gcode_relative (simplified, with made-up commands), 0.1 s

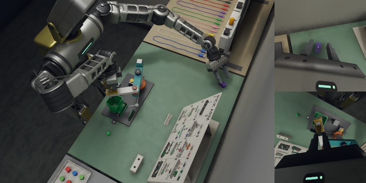R 265 -48 223, 0 0 -100, -59 80 0, 15. L 692 322 64, 64 -30 -71, -43 -90 0, 45. Base. Camera 739 -546 1231, -31 43 -85, 88 48 -7

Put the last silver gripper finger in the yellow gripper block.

T1 G91 G1 X-0.4 Y-0.1 Z-8.3 A0.0 B0.0 C0.0 S0.0
